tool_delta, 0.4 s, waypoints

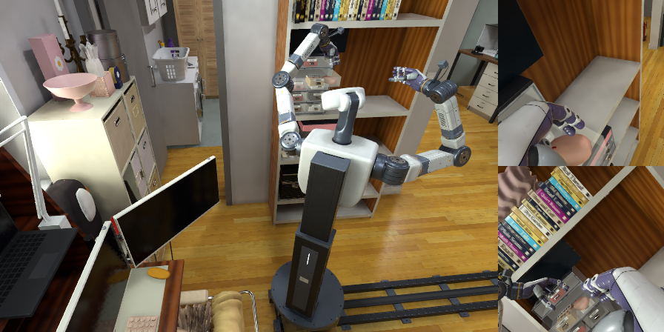R 647 372 1230, -85 8 52, 51 -12 85, 96, tips 15 -12 123, 21 106 124, 4 106 125, -13 107 122, -28 104 102. L 482 426 1587, 29 94 -19, -51 -2 -86, 84, tips 15 3 124, 24 -97 125, 6 -96 126, -10 -41 66, -21 -39 60. Base. Camera 1118, 0 58 82, 100 0 0

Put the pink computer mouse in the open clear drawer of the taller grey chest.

R500500500 L533567507499500500512t500510499i500494500m500490500l500500500 B500500500
